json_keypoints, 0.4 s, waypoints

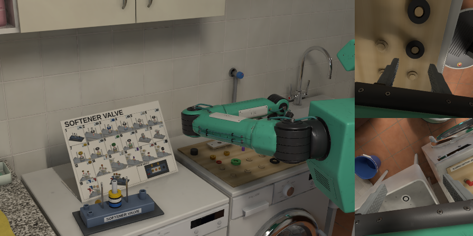R 461 -334 215, 0 0 -100, 0 100 0, 110. L 491 82 67, 0 0 -100, -97 -23 0, 58. Base. Camera -1030 911 869, 90 -25 -37, -26 -97 2
{"right": {"points": [460.9, -334.1, 335.2, 460.6, -399.0, 215.2, 460.6, -269.0, 215.3]}, "left": {"points": [491.7, 82.5, 186.6, 453.4, 73.4, 66.7, 529.1, 91.2, 66.4]}, "base": [0.0, 0.0, 0.000]}

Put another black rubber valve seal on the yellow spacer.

{"right": {"points": [460.4, -333.7, 335.6, 460.2, -398.7, 215.6, 460.2, -268.7, 215.6]}, "left": {"points": [497.8, 63.0, 178.2, 460.1, 53.1, 58.2, 535.8, 70.9, 58.2]}}
